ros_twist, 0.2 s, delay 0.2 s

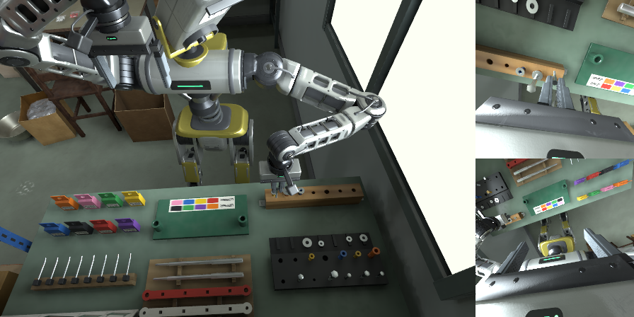R 275 -51 545, 0 0 -100, 0 -100 0, 110. L 300 256 156, 0 0 -100, 11 -99 0, 10. Base. Camera 715 206 881, -58 -9 -81, -7 100 -6

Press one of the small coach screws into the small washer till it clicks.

right_twist: {linear: {x: 0.000, y: 0.000, z: 0.000}, angular: {x: 0.00, y: 0.00, z: 0.00}}
right_gripper: {position: 0.110}
left_twist: {linear: {x: -0.042, y: -0.005, z: -0.004}, angular: {x: 0.01, y: -0.02, z: 0.00}}
left_gripper: {position: 0.000}
cmd_vel: {linear: {x: 0.000, y: 0.000}, angular: {z: 0.00}}
